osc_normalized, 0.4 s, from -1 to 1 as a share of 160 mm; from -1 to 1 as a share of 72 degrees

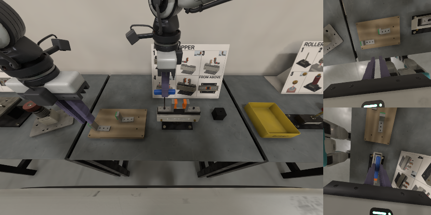R 451 -13 1067, 0 0 -100, 100 1 0, 15. L 334 246 1058, 0 0 -100, -1 -100 0, 16. Base. Head 0 52. Camera 145 0 1360, 62 0 -79, 0 -100 0

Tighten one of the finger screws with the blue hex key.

[0.000, -0.002, 0.000, 0.002, -0.001, -0.153, 0.80, 0.000, 0.000, 0.000, 0.000, 0.000, 0.000, 0.75, 0.000, 0.000, 0.000, 0.000, 0.000]
